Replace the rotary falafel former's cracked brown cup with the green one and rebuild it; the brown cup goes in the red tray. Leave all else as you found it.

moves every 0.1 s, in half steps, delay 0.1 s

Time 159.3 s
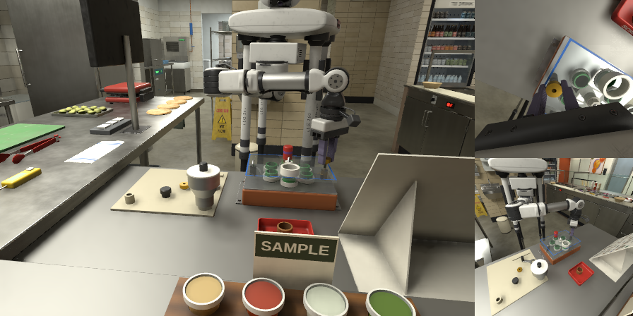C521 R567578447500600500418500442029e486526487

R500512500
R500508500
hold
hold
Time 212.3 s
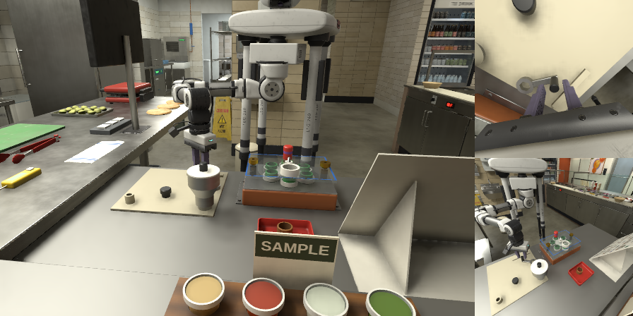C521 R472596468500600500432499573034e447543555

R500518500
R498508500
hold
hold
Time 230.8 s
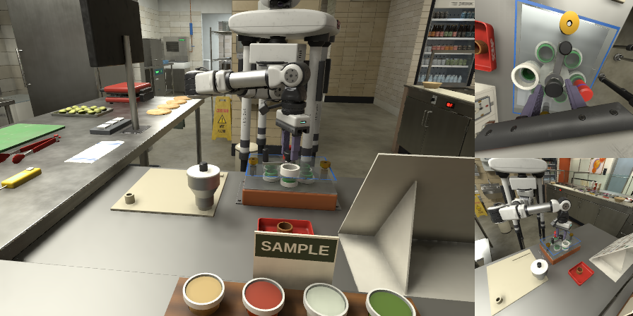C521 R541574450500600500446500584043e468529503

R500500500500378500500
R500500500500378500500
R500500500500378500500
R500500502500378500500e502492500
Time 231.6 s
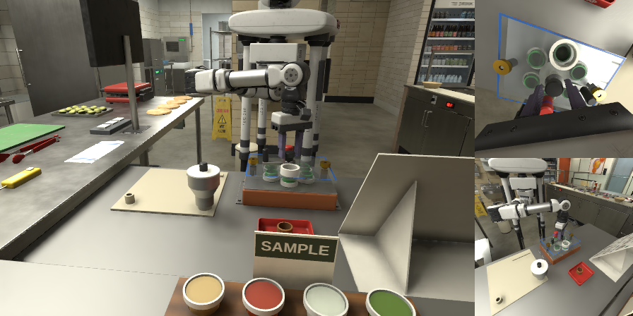C521 R541574450500600500410500457040e468528503

R500500500
hold
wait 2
R500500500500550500500
R500500500500600500500
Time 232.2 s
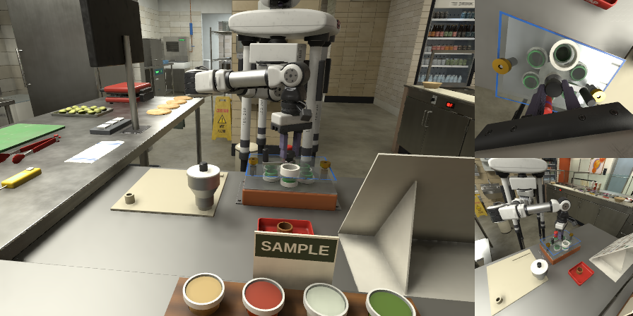C521 R541574451500600500408500460031e468527504

R500500500500622500500
R500500500500622500500
R500500500500622500500
R500500500500622500500
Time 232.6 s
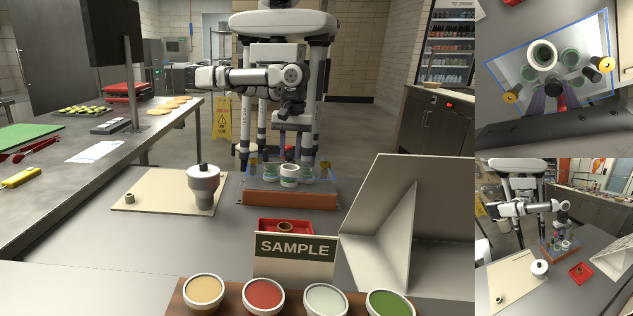C521 R541574450500600500411500545031e468522505

R500500500500622500500
R500498500500622500500
R500498500500622500500
R498498500500622500500
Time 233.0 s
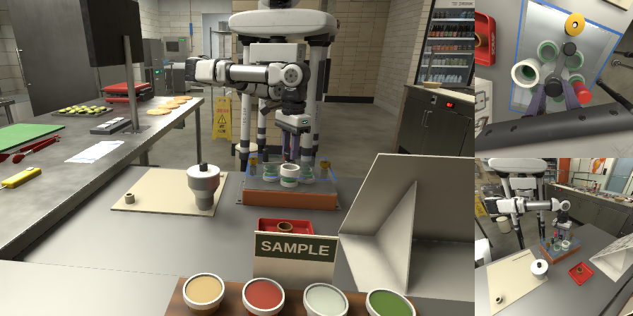C521 R541574450500600500480500598031e469516506

R498498500500622500500
R498498502500622500500
R498498502500622500500
R498498502500622500500e502490504
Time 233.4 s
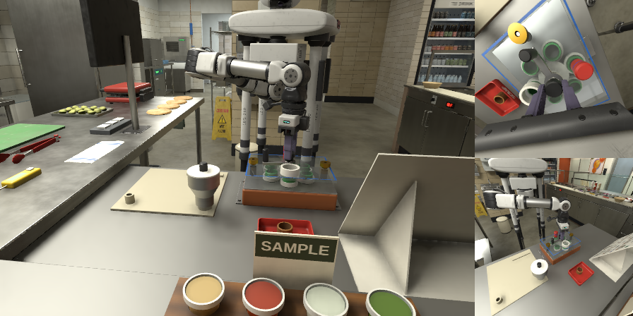C521 R541574450500600500564500577031e470509507

R500498502500622500500e500496502
R500498502500622500500e500494502
R500498502500622500500e500502498
R500498502500622500500
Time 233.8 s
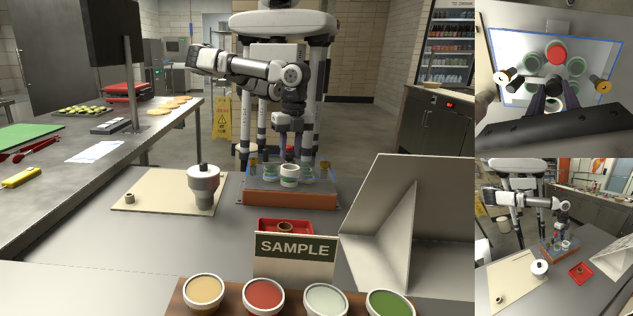C521 R540574450500600500600500498031e471509507

R500498502500622500500e498508498
R500498502500622500500
R500498502500622500500e498500502
R500500502500614500514e498510498
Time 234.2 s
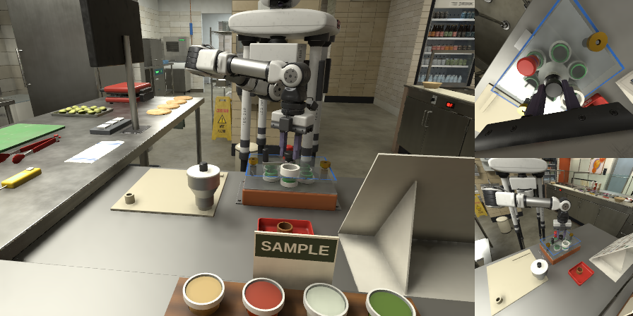C521 R540574450500600500561500421031e471509507

R502500502500572500512
R502500502500526500500
hold
R500500500500492500500
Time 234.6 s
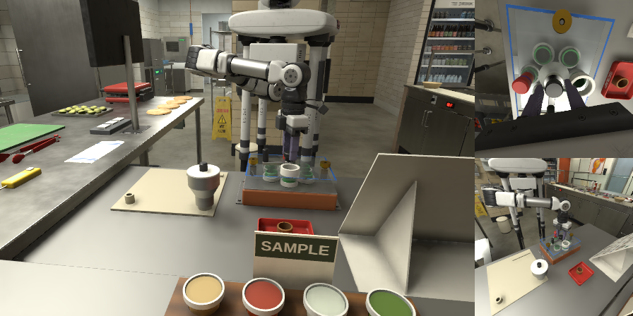C521 R541574451500600500522500403045e470510507

R500500500500450500500
R500500500500406500500
R500500500500382500500
R498500500500378500500e493538493
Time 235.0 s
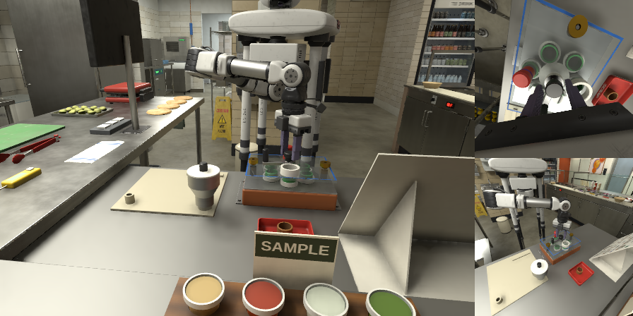C521 R540574451500600500563500422043e470514506

R500500500500378500500
R500500500500378500500
R500500500500378500500
R500500500500378500500
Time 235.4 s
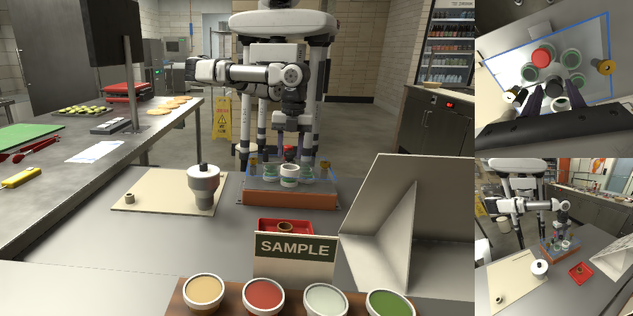C521 R540574451500600500600500501043e468521505

R500500500500378500500
R500500500500378500500
R500500500500378500500
R500500500500378500500e498528496
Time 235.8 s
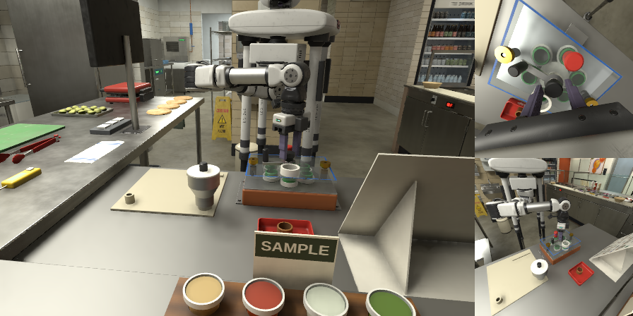C521 R540574450500600500561500579043e468525504

R500500500500378500500
R500500500500378500500
R500500500500380500500
R502500500500380500500e502488500
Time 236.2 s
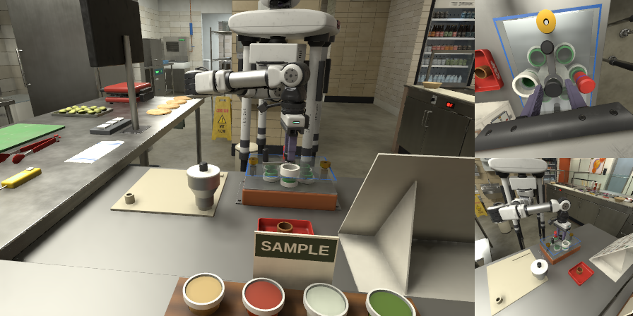C521 R540574450500600500477500597043e468530503

R502500498500378500500
R500500500500378500500
R500502500500378500500
R500500500500378500500e502504498
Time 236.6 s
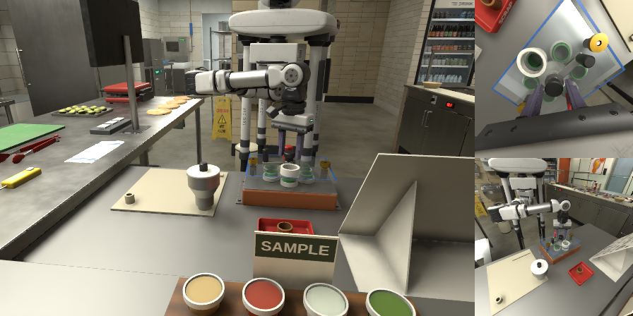C521 R541574450500600500410500543043e468530503

R500498500500378500500e502478502
R500498500500386500478
R500500500500428500500
R500502500500472500500
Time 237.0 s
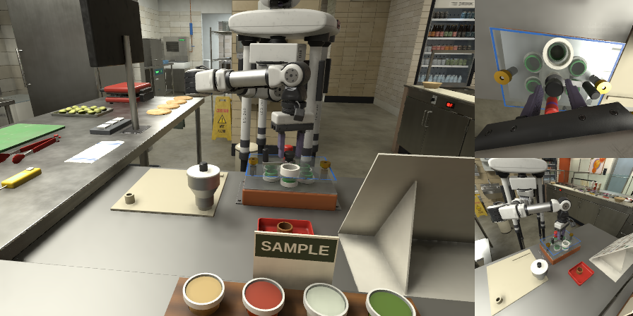C521 R541574451500600500408500462043e468529503

hold
hold
hold
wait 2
R502500502500550500500
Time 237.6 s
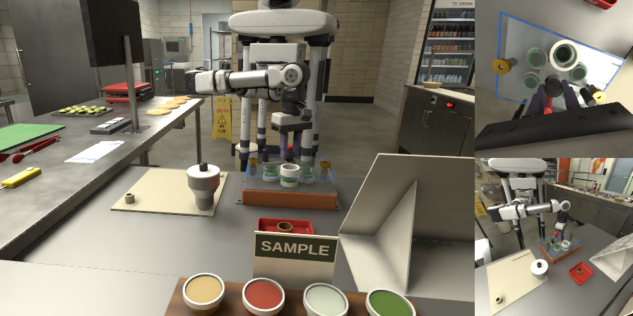C521 R541574450500600500410500457031e468529503

R502500502500600500500
R502500502500622500500
R500500500500624500500
R500500500500624500500
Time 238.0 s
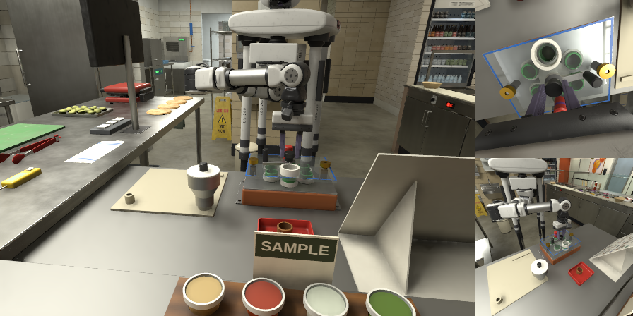C521 R541574450500600500406500535031e468524504

R500502502500624500500
R500502502500622500500
R500502500500622500500
R500502500500622500500
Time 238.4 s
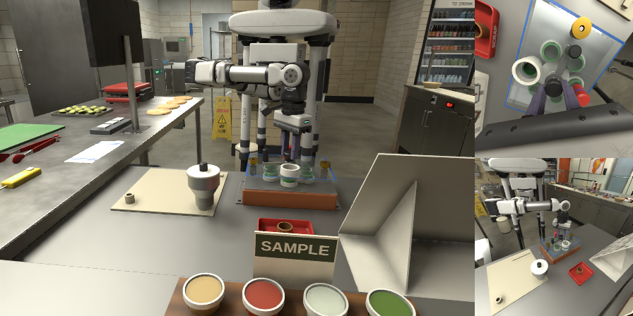C521 R541574450500600500469500595031e469519505

R500502500500622500500
R500502500500622500500
R498502500500622500500
R498502502500622500500
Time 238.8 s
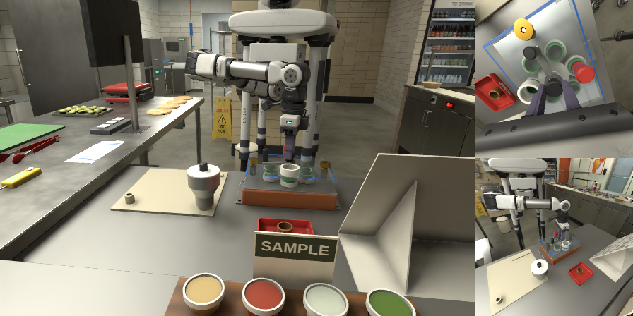C521 R540574450500600500555500584031e470512507

R500502502500622500500
R500502502500622500500e500496502
R500500502500622500500
R500500502500622500500e498510498
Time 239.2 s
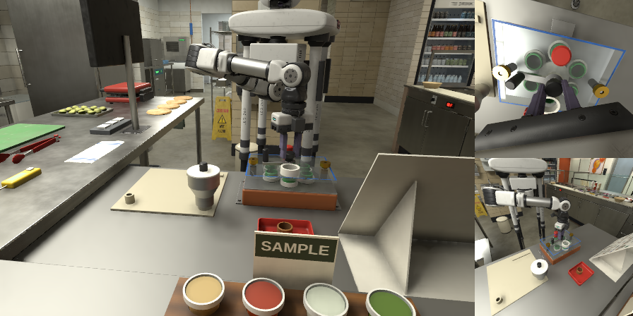C521 R540574450500600500600500510031e471509507

R500502502500622500500e496510498
R500502502500622500500
R500502502500622500500e498504500
R500502502500622500500
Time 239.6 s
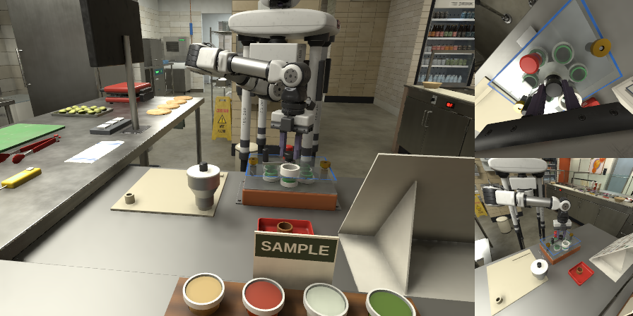C521 R540574450500600500570500428031e471509507

R500502502500614498514e502488504
R500502502500572500512
R500502500500526500500
hold
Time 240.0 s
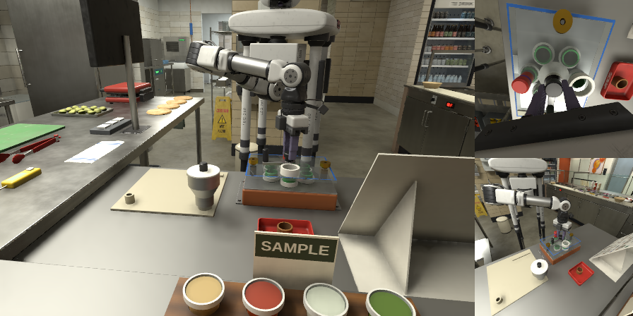C521 R540574450500600500522500402034e471507508

hold
R500500500500500500500
R500498500500492500500
R500500500500450500500
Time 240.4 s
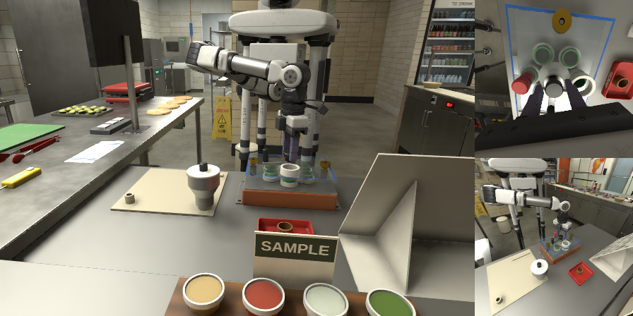C521 R540575451500600500524500403043e471507508

R500500500500406500500
R502500500500382500500
R500500500500378500500
R500500500500378500500
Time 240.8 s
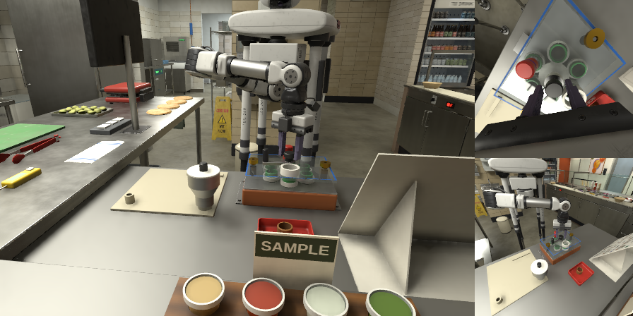C521 R540575450500600500585500448043e470513506

R500500502500378500500e491538495
R500500500500378500500
R500500500500378500500
R500500498500378500500
